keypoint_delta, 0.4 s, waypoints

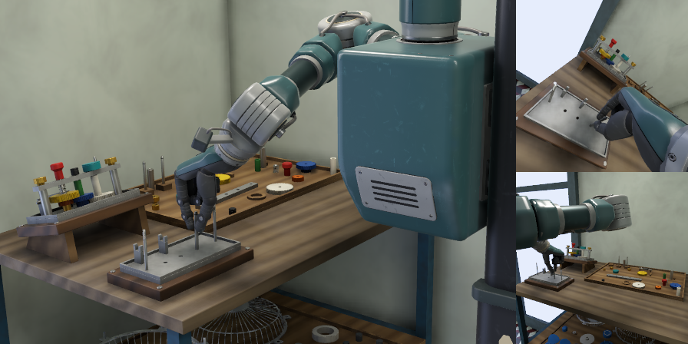R -113 446 1297, -9 100 2, -76 -8 64, 0, tips 16 37 124, 17 55 126, 6 44 67, -10 42 60, -22 40 55. Camera 518, -1 27 96, 100 3 0

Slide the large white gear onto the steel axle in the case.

R500500500508501493491500507t500488500i499512500m500500502r500500502l500500502
